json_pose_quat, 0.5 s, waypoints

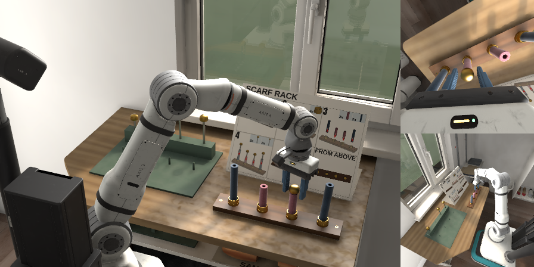R 396 -417 113, 0 0 -100, 36 93 0, 45. Base. Camera -860 -609 1038, 81 31 -51, 35 -94 -1
{"arm": {"position": [0.396, -0.417, 0.113], "rotation": [0.002, -0.181, -0.983, -0.001], "gripper": 0.045}, "base": [0.000, 0.000, 0.000]}

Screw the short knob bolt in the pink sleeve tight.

{"arm": {"position": [0.396, -0.417, 0.114], "gripper": 0.035}}
